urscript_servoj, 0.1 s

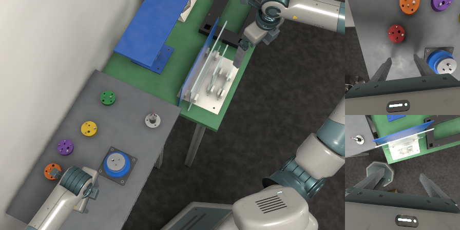R joints -11 128 27 109 -51 88 -149, 457 -415 301, 0 0 -100, 0 -100 0, 128. L joints 93 56 -91 128 -88 90 -77, 476 263 46, 0 0 -100, 51 -86 0, 80. Torso joints 654. Base. Camera 173 246 1373, 25 -28 -93, -65 -75 5
servoj([-0.1940, 2.2319, 0.4628, 1.9075, -0.8935, 1.5339, -2.5954]) # right
rq_move(0) # right
servoj([1.6283, 0.9688, -1.5885, 2.2350, -1.5335, 1.5747, -1.3402]) # left
rq_move(96) # left
set_torso([0.654])
set_base([0.000, 0.000, 0.0000])

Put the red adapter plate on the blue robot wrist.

servoj([1.6282, 0.9720, -1.5883, 2.2284, -1.5335, 1.5752, -1.3501]) # left
set_base([0.000, 0.000, -0.0001])
